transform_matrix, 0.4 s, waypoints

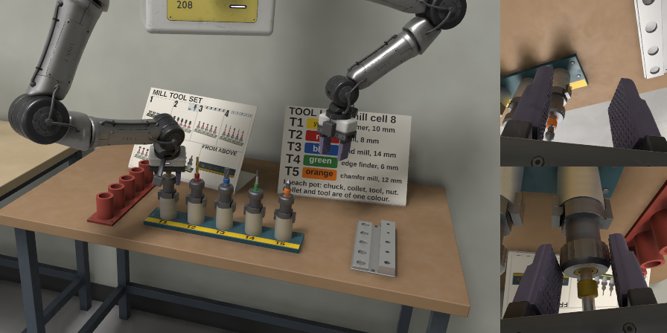R -48 -83 141, -40 8 -91, -18 -98 0, 43. L 59 360 239, 0 0 -100, 87 50 0, 50. Base. Camera 1295 -259 736, -89 27 -38, 27 96 6
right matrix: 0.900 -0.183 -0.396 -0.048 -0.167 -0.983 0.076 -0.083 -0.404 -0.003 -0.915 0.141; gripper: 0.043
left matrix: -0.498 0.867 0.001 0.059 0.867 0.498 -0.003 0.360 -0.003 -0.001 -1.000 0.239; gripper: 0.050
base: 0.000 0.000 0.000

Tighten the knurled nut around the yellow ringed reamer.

right matrix: 0.788 -0.510 -0.345 -0.049 -0.464 -0.860 0.211 -0.087 -0.404 -0.006 -0.915 0.141; gripper: 0.057
left matrix: -0.498 0.867 0.001 0.059 0.867 0.498 -0.002 0.360 -0.002 0.000 -1.000 0.239
